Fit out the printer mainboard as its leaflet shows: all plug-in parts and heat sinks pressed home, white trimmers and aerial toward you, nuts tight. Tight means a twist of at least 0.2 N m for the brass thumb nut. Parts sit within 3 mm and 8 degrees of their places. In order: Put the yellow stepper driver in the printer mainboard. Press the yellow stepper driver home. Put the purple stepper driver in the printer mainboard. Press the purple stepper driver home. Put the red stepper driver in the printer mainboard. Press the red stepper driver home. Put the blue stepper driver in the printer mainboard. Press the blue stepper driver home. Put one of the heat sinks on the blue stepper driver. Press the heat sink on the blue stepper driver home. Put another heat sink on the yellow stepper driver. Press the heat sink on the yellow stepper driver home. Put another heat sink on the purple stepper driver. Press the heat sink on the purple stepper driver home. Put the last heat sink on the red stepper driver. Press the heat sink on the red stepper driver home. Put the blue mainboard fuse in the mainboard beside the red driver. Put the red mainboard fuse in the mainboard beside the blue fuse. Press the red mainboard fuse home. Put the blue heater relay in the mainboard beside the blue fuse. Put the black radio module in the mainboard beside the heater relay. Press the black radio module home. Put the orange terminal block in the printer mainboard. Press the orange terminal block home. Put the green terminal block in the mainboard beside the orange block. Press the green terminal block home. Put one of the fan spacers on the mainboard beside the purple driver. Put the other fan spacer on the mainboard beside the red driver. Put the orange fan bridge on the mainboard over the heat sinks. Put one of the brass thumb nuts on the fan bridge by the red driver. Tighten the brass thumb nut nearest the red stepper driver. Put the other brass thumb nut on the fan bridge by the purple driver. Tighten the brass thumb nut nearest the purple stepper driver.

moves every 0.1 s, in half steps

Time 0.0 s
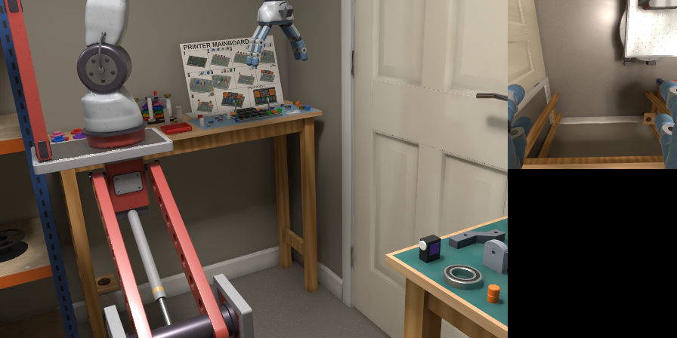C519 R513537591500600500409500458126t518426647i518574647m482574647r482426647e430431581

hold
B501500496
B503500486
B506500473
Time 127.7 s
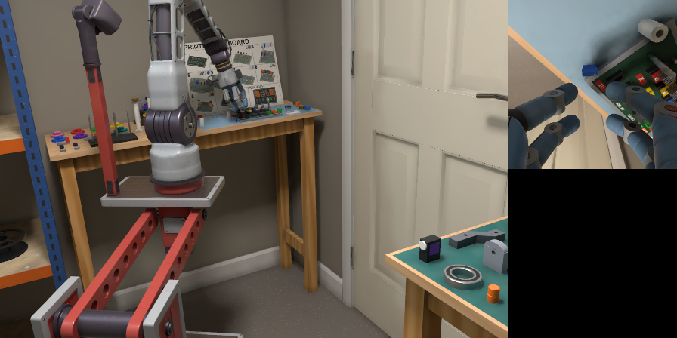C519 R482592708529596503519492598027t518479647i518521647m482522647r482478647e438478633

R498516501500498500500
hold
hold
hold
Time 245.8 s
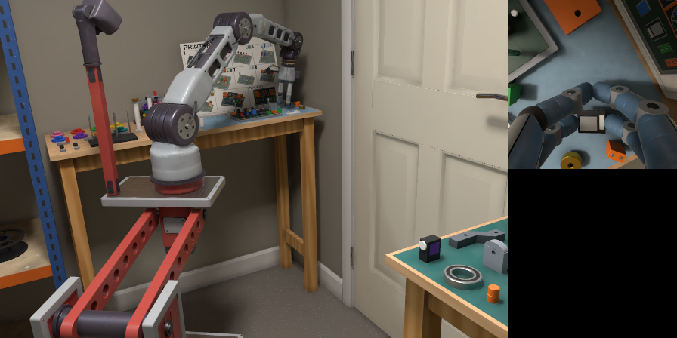C519 R527598760485599502511500599000t518495647i518507647m482520646r482478646e482518684

R499432498499506498500t500504498
R494436490498516497500i500494497m500495499
R487452482498526492500
R478468471496532490500t500503498
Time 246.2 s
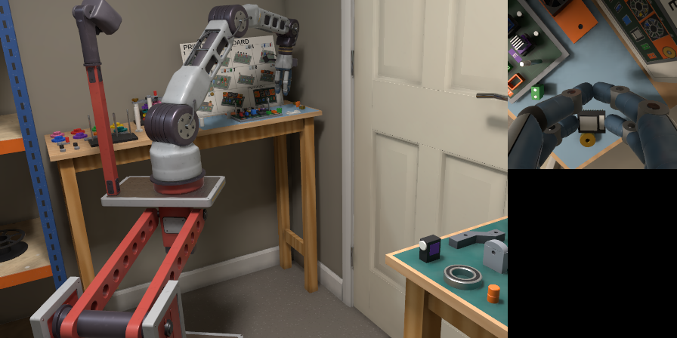C519 R525586758489599502525500597000t518495647i518507647m482520646r482478646e478512681

R474480462496532490500i500494498
R472490458496532490500
R471496457498532489500i500495498
R471498457501532490500
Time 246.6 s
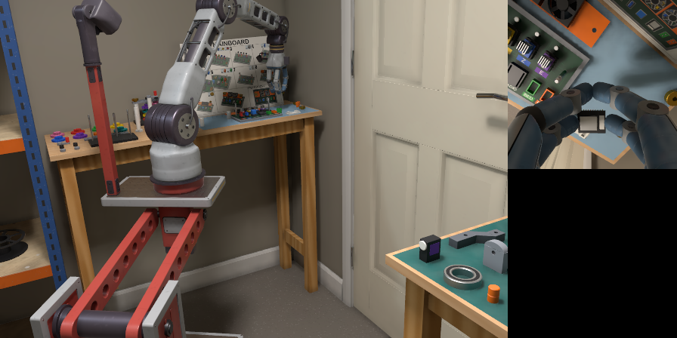C519 R519584748498600502548499588000t518495646i518507647m482520646r482478646e470501672

R471500457499536491500
R480500472500562496500
R494500490500592500500
R500500500500608504500
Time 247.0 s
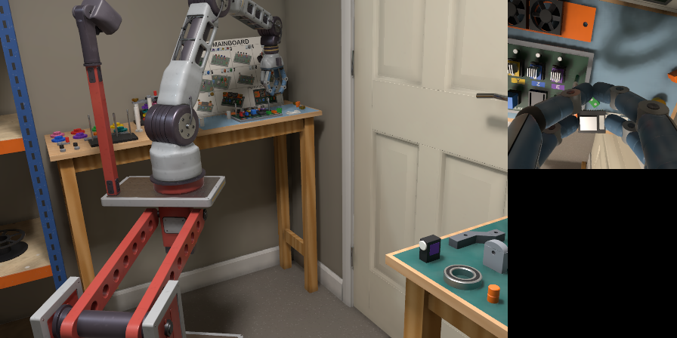C519 R516584743502600502586497551000t518495646i518507647m482520646r482478646e465495666

R500500500502610503500t500503499
R500500500502610503500
R500498500502612503500i500496498
R500500500502612503500t500503498
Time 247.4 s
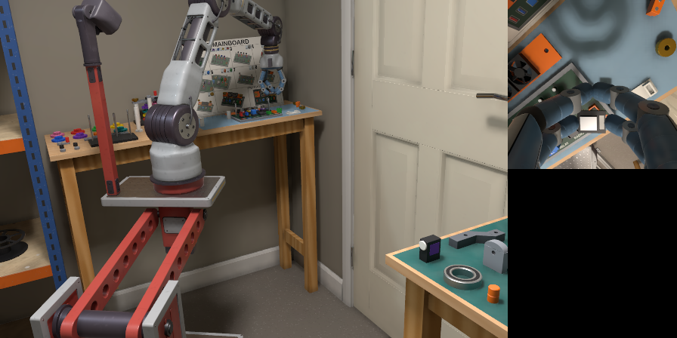C519 R516584743501600503595499470000t518494647i518507647m482520646r482478646e465495666

R499500498501606502500
R488500484502580499500t500502498
R477500467504550495500
R471500457505534492500
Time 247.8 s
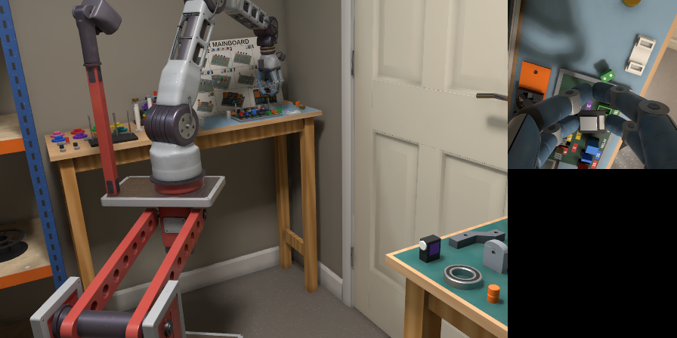C519 R513584739505600504567499426000t518494646i518507646m482520646r482478646e462492662

R473504456504530491500
R471510457505530492500
R473520460505528492500
R479532470506526494500
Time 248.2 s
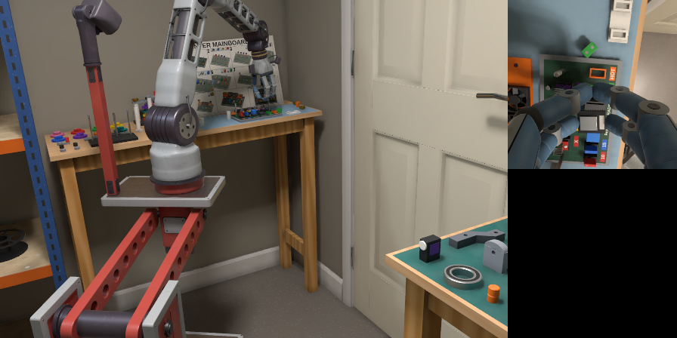C519 R507588730512599506549499413000t518494646i518507646m482520646r482478646e455486654

R487542482504522495500
R495542491502514496500
R499532498
R500516500
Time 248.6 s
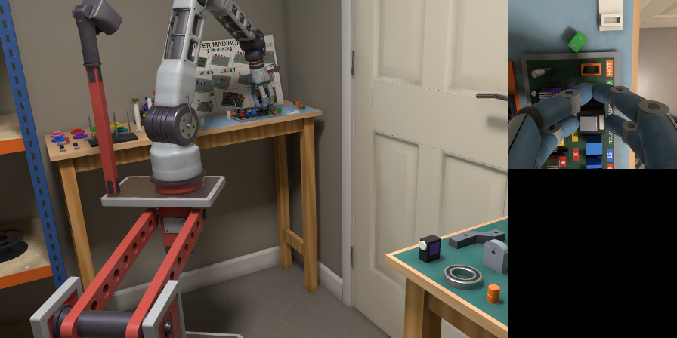C519 R506595728515599506542500409000t518494646i518507646m482520646r482478646e455486654

R500506500
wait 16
Rt500502499
hold
hold
Ri500497499
hold
hold
hold
hold
hold
hold
hold
hold
Rt500503499
hold
hold
hold
hold
hold
hold
hold
hold
R501504497506498501500
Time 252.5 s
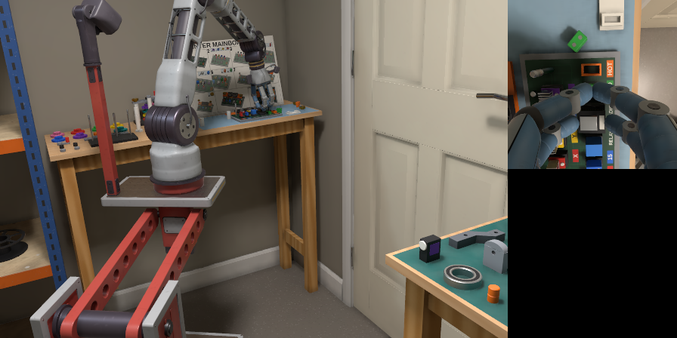C519 R506596728515599507542500409000t518494646i518507646m482520646r482478646e455486654

R501508497509498504500
R501506497
R500506500503500501500
R500504500
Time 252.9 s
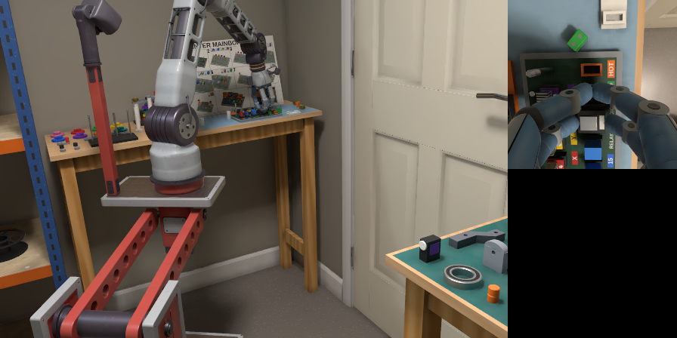C519 R506597728513599511543504410000t518494646i518507646m482520646r482478646e455486653

R500504500
hold
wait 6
Rt500501499r500505499
Rt500494500i500505500m500498499r500502499
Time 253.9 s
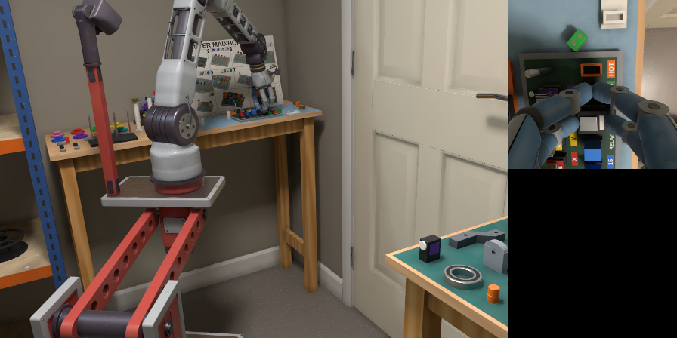C519 R506597728513599511543504410000t518493646i518507646m482520646r482478646e455486653

Rt500483501i500516501m500503500r500498500
Rt500479501i500521501m500506500r500497500
Rt500485500m500506500r500497500
Rm500504500
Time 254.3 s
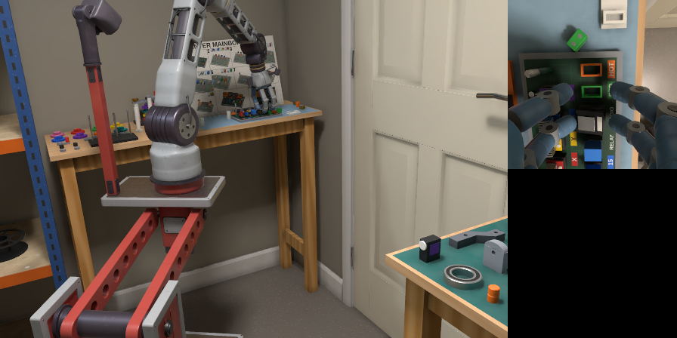C519 R506597728513599511543504410038t518473646i518526647m482525646r482475646e455486653

Rt500499500i500503499
Ri500500499
Rt500501500
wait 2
R500492500t500501500i500499500
R500486500
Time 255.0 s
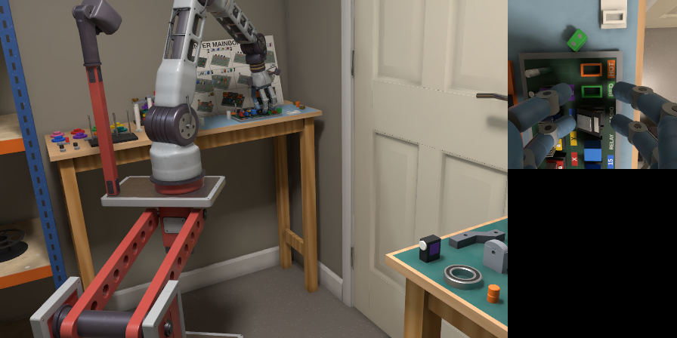C519 R506597728513599511543504410038t518473646i518527646m482526646r482474646e455486652

R500482500
R500484500
R500482500
R500484500
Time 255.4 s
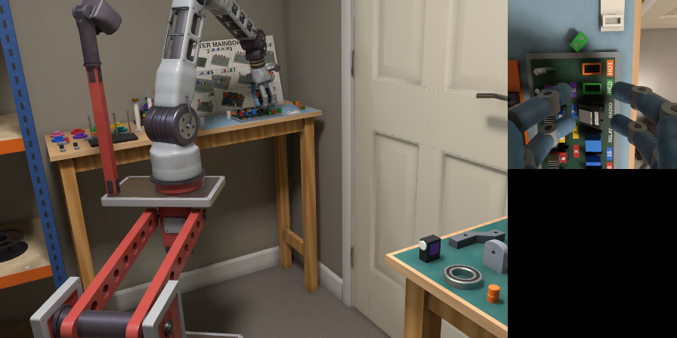C519 R506593728513599511543504410037t518474646i518526646m482526646r482474646e454485651

R500490500
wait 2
Rt500501500i500499500m500499500r500501500
Rt500504500i500496500m500495500r500504500
Rt500504500i500496500
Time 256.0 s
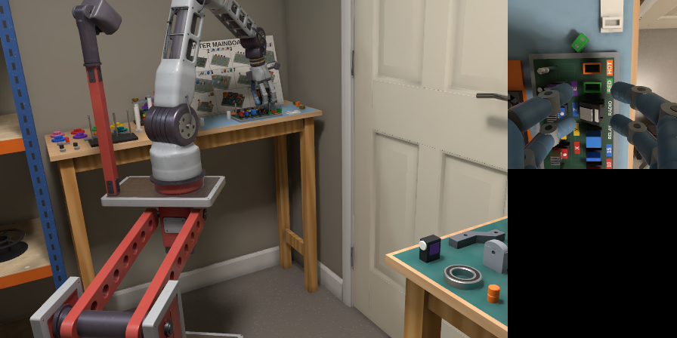C519 R506592728513599511543504410034t518475646i518525646m482525646r482475646e454485651

Rt500504500i500496500m500495500r500504500
Rt500504500i500496500m500495500r500504500
Rt500504500i500496500m500495500r500504500
Rt500504500i500496500m500495500r500504500
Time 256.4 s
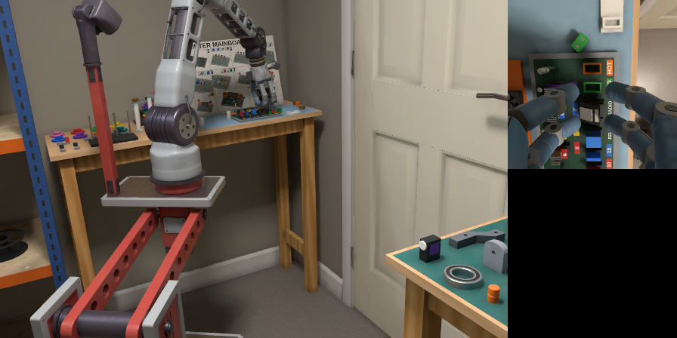C519 R506592728513599511543504410024t518481646i518520646m482519646r482480646e454485651

Rt500504500i500496500m500495500r500504500
Rt500504500i500496500m500495500r500504500
Rt500504500i500496500m500495500r500504500
Rt500504500i500496500m500495500r500504500
